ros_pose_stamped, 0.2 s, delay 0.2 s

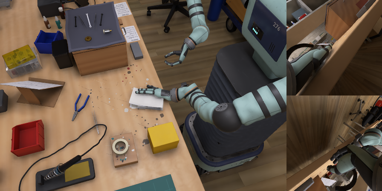R 351 -251 777, 89 -34 -31, 21 90 -37, 15, tips 12 26 105, 18 54 105, 3 53 106. L 482 -85 707, 46 -21 -86, -79 34 -51, 25, tips 48 -87 63, 22 -119 83, 4 -129 85. Camera 669 473 1602, -14 -55 -83, -96 27 -1
right_pose: {position: {x: 0.3510, y: -0.2514, z: 0.7772}, orientation: {x: -0.015, y: 0.811, z: -0.220, w: 0.543}}
right_gripper: {position: 0.0154}
right_thumb: {thumb_x: 0.0125, thumb_y: 0.0255, thumb_z: 0.1046}
right_index: {index_x: 0.0177, index_y: 0.0536, index_z: 0.1048}
right_middle: {middle_x: 0.0032, middle_y: 0.0534, middle_z: 0.1055}
left_pose: {position: {x: 0.4820, y: -0.0849, z: 0.7075}, orientation: {x: -0.530, y: 0.806, z: -0.221, w: 0.142}}
left_gripper: {position: 0.0250}
left_thumb: {thumb_x: 0.0477, thumb_y: -0.0866, thumb_z: 0.0625}
left_index: {index_x: 0.0221, index_y: -0.1195, index_z: 0.0829}
left_middle: {middle_x: 0.0042, middle_y: -0.1289, middle_z: 0.0851}

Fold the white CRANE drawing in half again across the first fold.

right_pose: {position: {x: 0.3506, y: -0.2513, z: 0.7777}, orientation: {x: -0.015, y: 0.810, z: -0.220, w: 0.543}}
right_thumb: {thumb_x: 0.0125, thumb_y: 0.0250, thumb_z: 0.1044}
right_middle: {middle_x: 0.0032, middle_y: 0.0528, middle_z: 0.1053}
left_pose: {position: {x: 0.4812, y: -0.0850, z: 0.7379}, orientation: {x: -0.531, y: 0.801, z: -0.227, w: 0.155}}
left_gripper: {position: 0.0244}
left_thumb: {thumb_x: 0.0493, thumb_y: -0.0868, thumb_z: 0.0624}
left_index: {index_x: 0.0221, index_y: -0.1215, index_z: 0.0799}
left_middle: {middle_x: 0.0041, middle_y: -0.1288, middle_z: 0.0852}
